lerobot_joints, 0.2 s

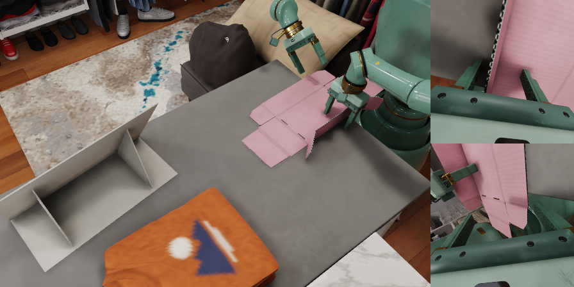R joints 84 83 -102 123 -66 52 -8, 353 -211 60, -6 76 -65, 5 -64 -76, 110. L joints 97 7 -106 105 99 -92 134, 420 -13 15, 15 -1 -99, 8 -100 2, 72. Torso joints 256. Base. Camera 1216 447 925, -36 -51 -78, -82 57 0
{"right_j1.pos": 84.1, "right_j2.pos": 83.2, "right_j3.pos": -102.2, "right_j4.pos": 123.5, "right_j5.pos": -66.3, "right_j6.pos": 52.4, "right_j7.pos": -8.0, "right_grip.pos": 100, "left_j1.pos": 96.5, "left_j2.pos": 6.8, "left_j3.pos": -106.5, "left_j4.pos": 105.0, "left_j5.pos": 99.2, "left_j6.pos": -91.8, "left_j7.pos": 134.3, "left_grip.pos": 65, "t1.pos": 255.9, "forward.pos": 0.0, "left.pos": 0.0, "turn_left.pos": 0.0}

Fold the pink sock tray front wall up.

{"right_j1.pos": 82.0, "right_j2.pos": 80.8, "right_j3.pos": -102.8, "right_j4.pos": 123.2, "right_j5.pos": -66.3, "right_j6.pos": 47.7, "right_j7.pos": -5.4, "right_grip.pos": 100, "left_j1.pos": 96.2, "left_j2.pos": 6.0, "left_j3.pos": -107.3, "left_j4.pos": 103.9, "left_j5.pos": 99.5, "left_j6.pos": -92.3, "left_j7.pos": 134.3, "left_grip.pos": 66, "t1.pos": 255.4, "forward.pos": -0.1, "left.pos": 0.0, "turn_left.pos": 0.0}
